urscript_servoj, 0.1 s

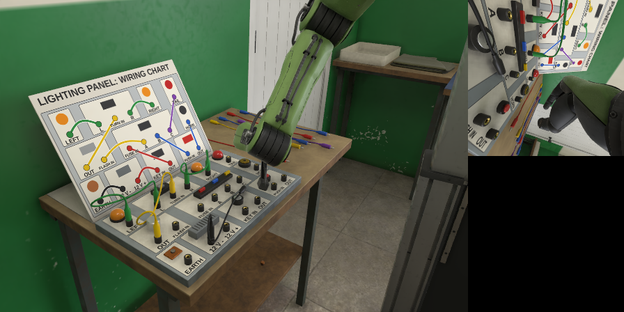R joints -38 36 87 -109 79, -54 -489 928, -89 7 -46, -9 -100 3, 11, tips 15 29 124, 15 65 125, 7 44 74, -10 41 66. Torso joints 922. Camera 693 -148 1332, -77 -44 -47, -50 87 1
servoj([-0.6715, 0.6316, 1.5172, -1.9050, 1.3780])
rq_move(226)
set_thumb([0.015, 0.029, 0.124])
set_index([0.015, 0.065, 0.125])
set_middle([0.007, 0.044, 0.074])
set_ring([-0.010, 0.041, 0.066])
set_torso([0.922])

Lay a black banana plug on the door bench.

servoj([-0.6731, 0.6359, 1.5283, -1.9029, 1.3751])
set_thumb([0.015, 0.028, 0.124])
set_ring([-0.010, 0.041, 0.065])
